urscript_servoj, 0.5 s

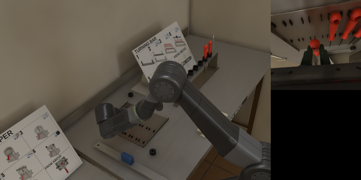R joints -59 54 75 -42 74 132, 507 366 63, 43 -53 -73, 79 62 2, 16. Torso joints 405. Base. Camera -460 473 962, 80 -11 -59, -20 -98 -9
servoj([-1.0248, 0.9408, 1.3119, -0.7381, 1.2852, 2.3027])
rq_move(218)
set_torso([0.405])
set_base([0.000, 0.000, 0.0000])

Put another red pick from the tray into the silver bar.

servoj([-1.0071, 0.9178, 1.3131, -0.7103, 1.2925, 2.3011])
rq_move(236)
